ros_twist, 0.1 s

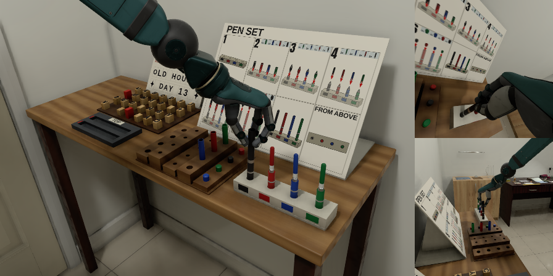R 657 -201 921, 5 -1 -100, 93 -35 5, 1, tips 16 39 123, 25 52 126, 6 56 125. Camera 323 -692 1257, 39 78 -48, 88 -48 -7

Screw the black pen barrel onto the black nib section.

twist: {linear: {x: 0.025, y: 0.037, z: -0.005}, angular: {x: -0.34, y: 0.27, z: 0.61}}
gripper: {position: 0.000}
thumb: {thumb_x: 0.000, thumb_y: 0.000, thumb_z: 0.000}
index: {index_x: 0.000, index_y: 0.000, index_z: 0.000}
middle: {middle_x: 0.000, middle_y: 0.000, middle_z: 0.000}
